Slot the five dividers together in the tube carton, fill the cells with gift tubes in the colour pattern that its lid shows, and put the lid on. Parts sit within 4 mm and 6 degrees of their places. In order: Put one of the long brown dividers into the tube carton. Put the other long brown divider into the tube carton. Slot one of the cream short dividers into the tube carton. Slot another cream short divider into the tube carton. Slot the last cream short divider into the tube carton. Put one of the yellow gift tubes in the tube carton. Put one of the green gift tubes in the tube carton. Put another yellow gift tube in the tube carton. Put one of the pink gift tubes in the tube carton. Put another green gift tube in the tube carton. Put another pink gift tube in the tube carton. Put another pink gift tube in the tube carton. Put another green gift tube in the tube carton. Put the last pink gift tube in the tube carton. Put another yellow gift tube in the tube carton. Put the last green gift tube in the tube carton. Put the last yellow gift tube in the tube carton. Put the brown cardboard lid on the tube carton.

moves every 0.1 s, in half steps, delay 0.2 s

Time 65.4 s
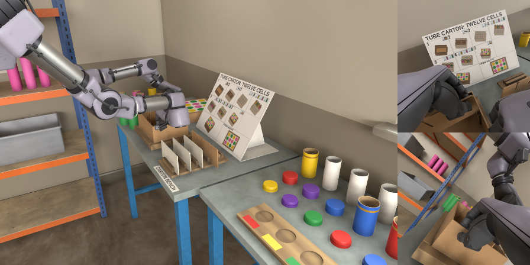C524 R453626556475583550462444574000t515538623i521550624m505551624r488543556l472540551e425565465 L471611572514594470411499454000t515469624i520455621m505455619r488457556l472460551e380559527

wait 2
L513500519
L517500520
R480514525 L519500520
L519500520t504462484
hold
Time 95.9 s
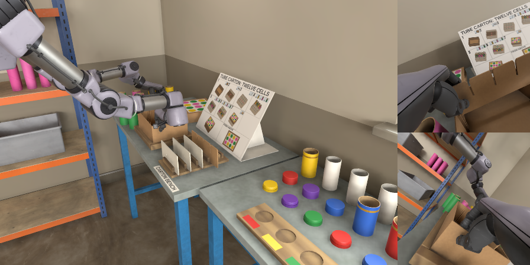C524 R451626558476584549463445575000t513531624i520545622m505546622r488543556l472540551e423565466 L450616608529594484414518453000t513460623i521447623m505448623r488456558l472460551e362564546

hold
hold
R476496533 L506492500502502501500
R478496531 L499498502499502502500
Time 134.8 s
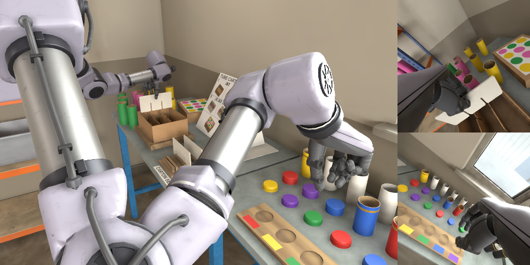C524 R553576364500600501590500545021t515529624i522565625m505565625r489540566l473537560e478556297 L444603600497600506543507410000t515461624i521448626m505448625r488457556l472459551e402563512

L504512501497500503500
L506510502499500502500
L504508501502500499500
L498512499504500493500
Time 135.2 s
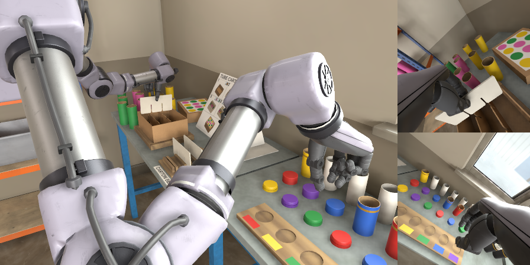C524 R553576364500600501590500545021t515529624i522565625m505565625r489540566l473537560e478556297 L444606600493600503543505410000t515461624i521448626m505448625r488457556l472459551e407563512

L492518498505500491500
L490520497502500492500
L495514496502500494500
hold
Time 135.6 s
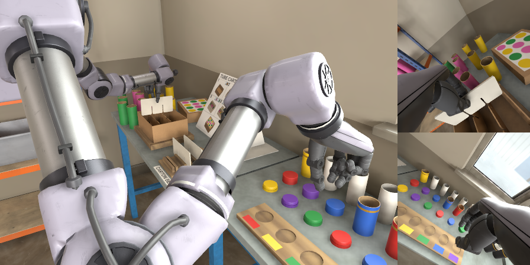C524 R553576364500600501590500545021t515529624i522565625m505565625r489540566l473537560e478556297 L445608600497600505543506410000t515461624i521448626m505448625r488457556l472459551e405564511

hold
hold
L500514500504502501500
L500532500506502502500
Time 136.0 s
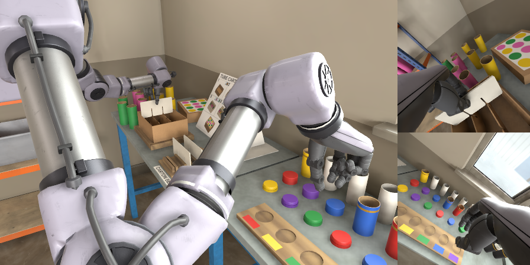C524 R553576364500600501590499545021t515529624i522565625m505565625r489540566l473537560e478556297 L444610600499600506543506410000t515461624i521448626m505448625r488457556l472459551e403565510

L501550498504502501500
L501556498t502486495i499510496m500505498
L500560500
L500564500
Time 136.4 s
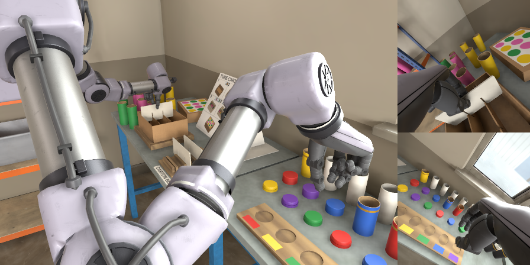C524 R553576364500600501590500545021t515529624i522565625m505565625r489540566l473537560e478556297 L444617600498600508542508410000t515461624i521448626m505448625r488457556l472459551e404566508

L500556500
L500542500
L500522500
hold
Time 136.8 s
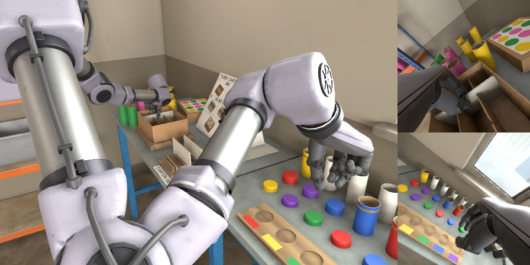C524 R553576364500600501590499545021t515529624i522565625m505565625r489540566l473537560e478556297 L444629600498600508542508410000t515461624i521448626m505448625r488457556l472459551e409567507

L500502500
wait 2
Lt501489496i499508497m500504498
Lt500496499i500503499m500501500
Lt500501500i500499500m500499500
hold
Lt500501500i500499500m500499500
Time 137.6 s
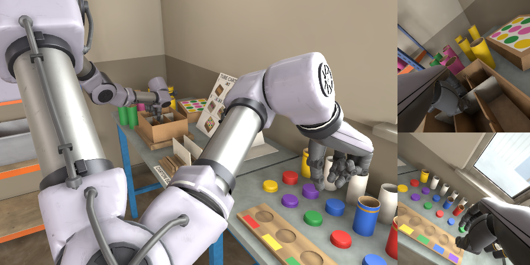C524 R553576364500600501590499545021t515529624i522565625m505565625r489540566l473537560e477556297 L444631600499600509542508410000t515461624i521448626m505448625r488457556l472459551e411567506

Li500499500m500499500
Lt500503500i500497500m500497500
Lt500507500i501491500m500493500r500501503l500501502
Lt500509500i501488500m500491500r500503506l501502505
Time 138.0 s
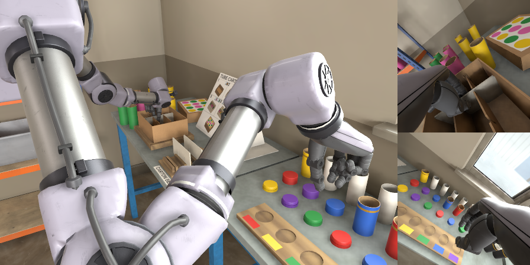C524 R553576364500600501590500545021t515529624i522565625m505565625r489540566l473537560e478556297 L444631600499600509542508410002t515463624i521446626m505446625r488457556l472459551e411567506

Lt500506500i501493499r500503506l501503505
Lt500502500r500502506l500502506
Lt500499500r500500505
L499496502l500500503
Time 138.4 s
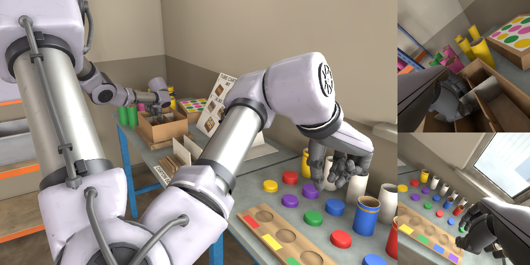C524 R553576364500600501590499545021t515529624i522565625m505565625r489540566l473537560e478556297 L444631600499600509542508410020t515471624i522436625m505437625r489460562l473462556e411567506

L499476502r500500502
L500454500
L501430496
L502422492t500502500i500498500m500498500
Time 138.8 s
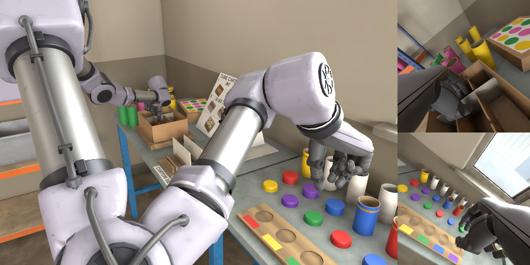C524 R553576364500600501590499545021t515529624i522565625m505565625r489540566l473537560e478556297 L444628600499600509542508410019t515470624i522436625m505436625r489460566l473462559e410567506

L505434489499504502500
L507458483498510501500
L514482458498522501500
L524494434498534501500
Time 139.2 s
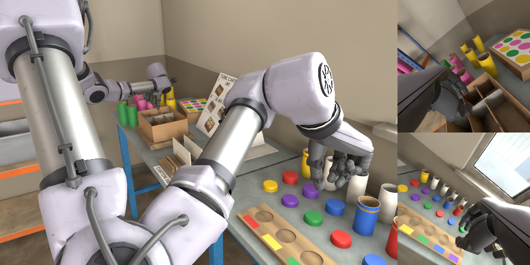C524 R553576365500600501590499545021t515529624i522565625m505565625r489540566l473537560e478556297 L445614598498600509540509409022t515472624i522435625m505435625r489460566l473462559e403567508

L532502412498544501500
L538502401496550501500
L539500397496552501500
L539502395496554501500
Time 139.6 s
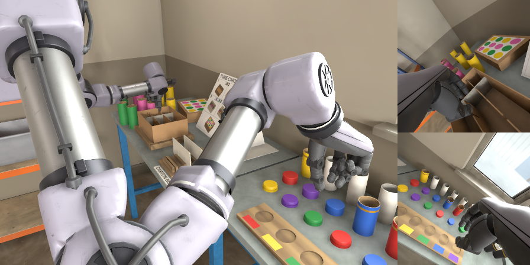C524 R553576364500600501590500545021t515529624i522565625m505565625r489540566l473537560e478556297 L450612584499600508516508402023t515472624i522434625m505434625r489460566l473462559e394571502

L539502395496554501500
L542502392496554501500
L542500393496552501500
L542500393496554501500
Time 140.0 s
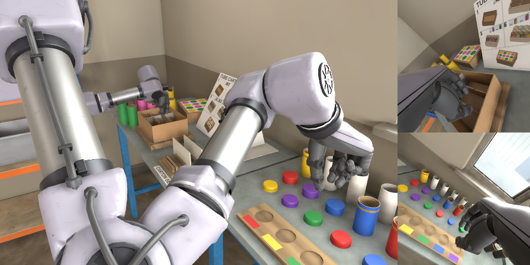C524 R553576364500600501590500545021t515529624i522565625m505565625r489540566l473537560e478556297 L458612563500600506479506402023t515472624i522434625m505434625r489460566l473462559e385576492

L539502395496554501500
L539502397496552501500
L542502393496554501500
L541500395496554501500
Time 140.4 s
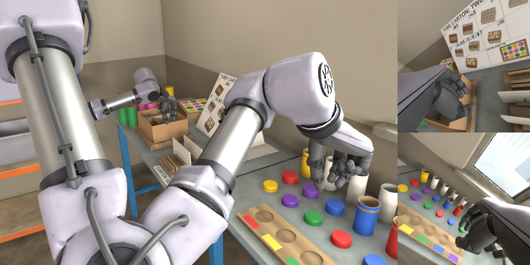C524 R553576364500600501590500545021t515529624i522565625m505565625r489540566l473537560e478556297 L466612541501600504445503417023t515472624i522434625m505434625r489460566l473462559e383581480

L537502411496552501500
L530504427496550501500
L524514440498538501500
L522524446498524501500
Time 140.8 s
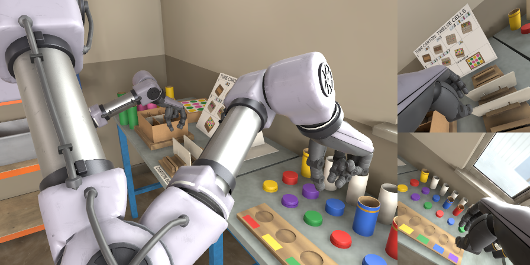C524 R553576364500600501590500545021t515529624i522565625m505565625r489540566l473537560e478556297 L473613521500600501419501442023t515472624i522434625m505434625r489460566l473462559e387584466

L517534457
L511536476
L502526492
hold
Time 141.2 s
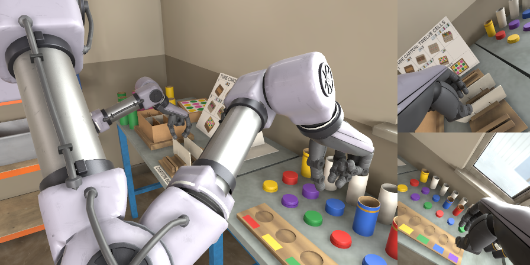C524 R553576364500600501590499545021t515529624i522565625m505565625r489540566l473537560e477556297 L477618512500600500411500455023t515472624i522434625m505434625r489460566l473462559e391585457

hold
hold
L500512500
L500524500
L501536498
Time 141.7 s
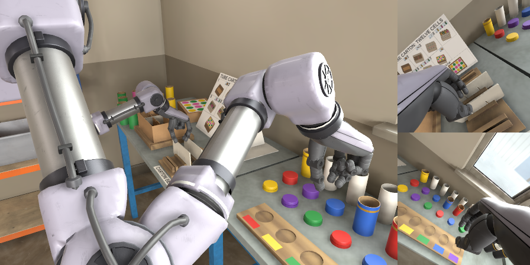C524 R553576364500600501590499545021t515529624i522565625m505565625r489540566l473537560e478556297 L477620511500600500411500455023t515472624i522434625m505434625r489460566l473462559e391585455

L501536498t500498500i500501500m500502500
L500530500t500495500i500504500m500505500
L500522500t500495500i499508500m500505500
L498512499t500495500i500504500m500506500
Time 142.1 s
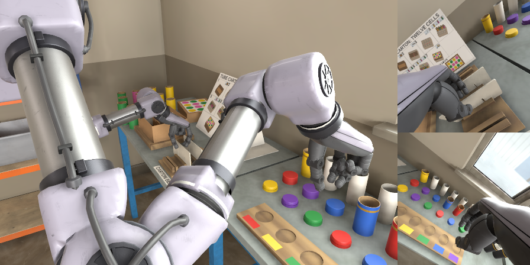C524 R553576364500600501590500545021t515529624i522565625m505565625r489540566l473537560e478556297 L478627511500600500411500455021t515471624i522435625m505435625r489460566l473462559e390585454

Lt500496500i500505500m500505500
Lt500496500i500503500
Lt500497499i500502500m500502499
Lt501493498i500504499m500504498r500500498l500500499
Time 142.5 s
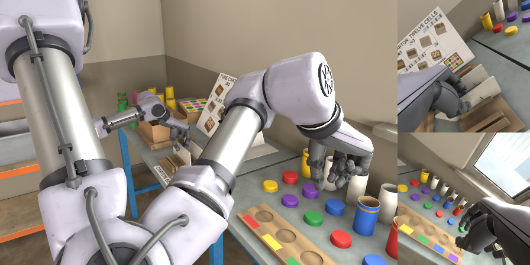C524 R553576364500600501590500545021t515529624i522565625m505565625r489540566l473537560e478556297 L477629511500600500411500455008t515465624i521441625m505442626r489460566l473462559e390585454

Lt500498500i500503500m500503500r500500501l500500501
Lt500498501i500504500m500504501r500500501
Lt500504501i500504501m500498501r500500501l500500501
Lt500499500i500501500m500501500
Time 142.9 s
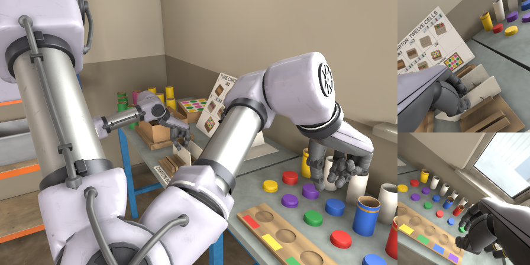C524 R553576364500600501590499545021t515529624i522565625m505565625r489540566l473537560e478556297 L477629511500600500411500455001t515462624i521445625m505445625r489460566l473462559e390585454

Lt501493497i500502498m500503498r500500498l500500498
Lt501487496i500504497m500507497r500500497
Lt501487495i500506497m500506496r500500497l500500497
L500496500m500507497r500500497
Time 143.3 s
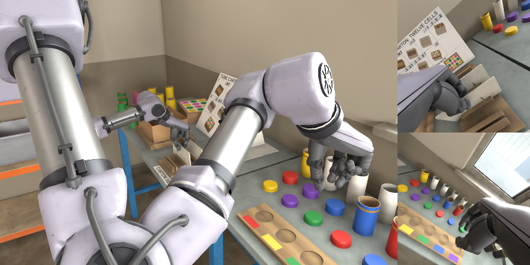C524 R553576364500600501590500545021t515529624i522565625m505565625r489540566l473537560e478556297 L477629511500600500411500455000t515461624i521446625m505446625r489460565l473462559e390585454

L500476500t501489496i499507498r500500497l500500498
L499450502r500500497l500500498
L496422513r500500497l500500498
L492408529
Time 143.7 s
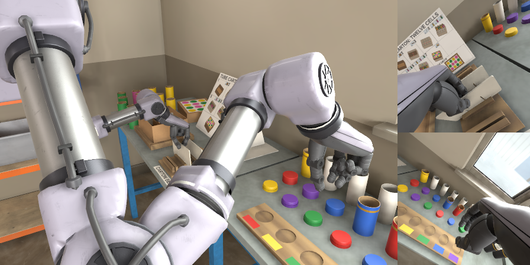C524 R553576364500600501590500545021t515529624i522565625m505565625r489540566l473537560e478556297 L477626511500600500411500455000t515460623i521447625m505447625r489460561l473462556e390585454

L483416551r500499497l500499498
L478436567500498500500
L476458566500480500500
L479474556501460498500r500499499l500499498
